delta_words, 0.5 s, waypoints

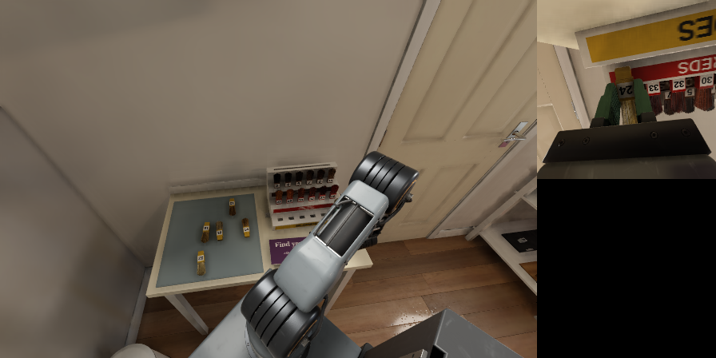R 277 704 544, -12 42 90, -99 0 -13, 23. Base. Head -48 44. Camera 783, 0 70 72, 100 0 0

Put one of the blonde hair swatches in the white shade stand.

R right 1 down 10 tipaway 0 close 9 B500500500
